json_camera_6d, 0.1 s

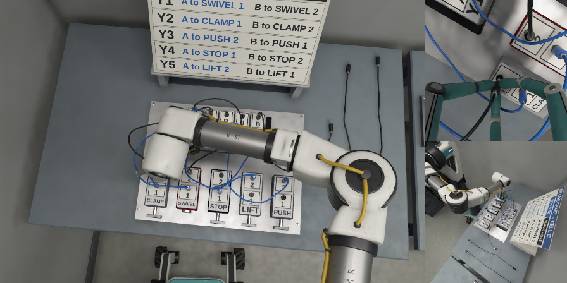R -148 69 1012, -19 12 97, -12 98 -15, 7, tips 0 -10 198, 10 5 198, -8 4 198. Base. Camera 1083, -1 -24 -97
{"arm": {"position": [-0.148, 0.069, 1.012], "rotation": [0.974, 0.148, 0.173, -0.123, 0.981, -0.148], "gripper": 0.007, "thumb": [0.000, -0.010, 0.198], "index": [0.010, 0.005, 0.198], "middle": [-0.008, 0.004, 0.198]}, "base": [0.000, 0.000, 0.000]}

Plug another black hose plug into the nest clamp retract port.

{"arm": {"position": [-0.147, 0.069, 1.015], "rotation": [0.975, 0.147, 0.170, -0.122, 0.981, -0.151], "gripper": 0.000, "thumb": [0.000, -0.002, 0.195], "index": [-0.003, -0.002, 0.193], "middle": [0.003, -0.002, 0.194]}, "base": [0.000, 0.000, 0.000]}
